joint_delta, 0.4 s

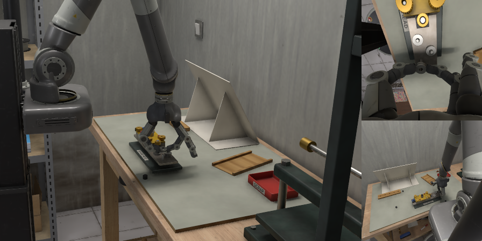R joints 1 23 -4 140 2 19 -13, 399 -24 90, 1 1 -100, 100 -4 1, 20, tips 0 -25 157, 30 106 171, 0 19 160, -30 98 175. Torso joints 883. Base. Camera 54 -1498 707, 25 91 -32, 97 -25 3

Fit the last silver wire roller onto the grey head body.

R504508503500504490500486t500504498i500500500m500492496r500500500 B500500500
